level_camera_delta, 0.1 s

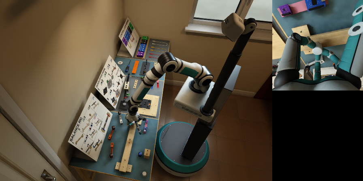R -14 1329 799, 0 100 0, -98 0 -21, 20, tips 0 -21 132, 112 -36 130, 11 14 132, -9 14 132, -111 -36 130. Base. Camera 1378, 1 76 65, 100 -1 0

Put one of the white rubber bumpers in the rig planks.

R500502500500500500485t500517487i501500499m491486488r508487489l499500499
